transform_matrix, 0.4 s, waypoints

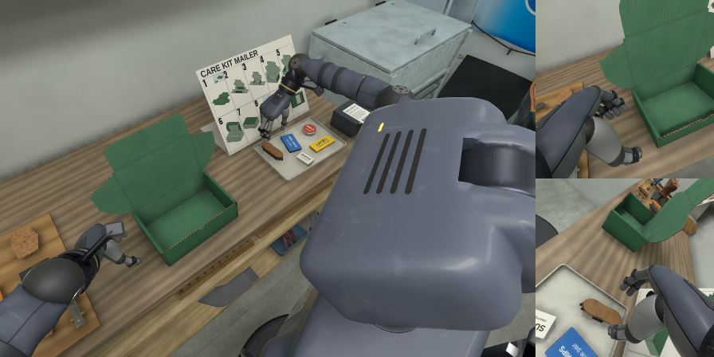R 561 -387 926, -1 0 -100, 7 100 0, 56, tips 15 10 125, 24 82 126, 6 80 126, -10 40 66, -21 39 60. L 483 173 980, -4 -41 -91, -100 8 1, 62, tips 15 -8 124, 21 -85 126, 4 -85 125, -13 -86 121, -28 -88 109. Base. Camera 83 173 1578, 42 -47 -78, -72 -70 4
right matrix: -0.998 0.070 -0.006 0.561 0.070 0.998 0.002 -0.387 0.006 0.001 -1.000 0.926; gripper: 0.056; thumb: 0.015 0.010 0.125; index: 0.024 0.082 0.126; middle: 0.006 0.080 0.126; ring: -0.010 0.040 0.066; little: -0.021 0.039 0.060
left matrix: -0.071 -0.997 -0.039 0.483 -0.910 0.081 -0.407 0.173 0.408 0.007 -0.913 0.980; gripper: 0.062; thumb: 0.015 -0.008 0.124; index: 0.021 -0.085 0.126; middle: 0.004 -0.085 0.125; ring: -0.013 -0.086 0.121; little: -0.028 -0.088 0.109
base: 0.000 0.000 0.000

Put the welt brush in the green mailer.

right matrix: -0.999 0.036 -0.005 0.564 0.036 0.999 0.001 -0.385 0.006 0.001 -1.000 0.924; gripper: 0.049; thumb: 0.015 0.015 0.124; index: 0.024 0.076 0.125; middle: 0.006 0.076 0.125
left matrix: -0.072 -0.997 -0.039 0.483 -0.910 0.081 -0.407 0.173 0.409 0.006 -0.913 0.981; gripper: 0.063
